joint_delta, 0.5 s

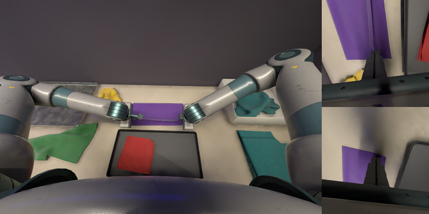R joints 86 27 -127 132 -142 75 30, 473 -127 34, 37 0 -93, -93 1 -37, 2. L joints 73 43 -111 134 35 -80 11, 475 189 31, 37 0 -93, -93 0 -37, 2. Torso joints 762. Base. Camera 127 3 676, 56 2 -83, 3 -100 0

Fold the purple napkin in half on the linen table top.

R481492492502445522508499 L472504491519432469539498 B500500500
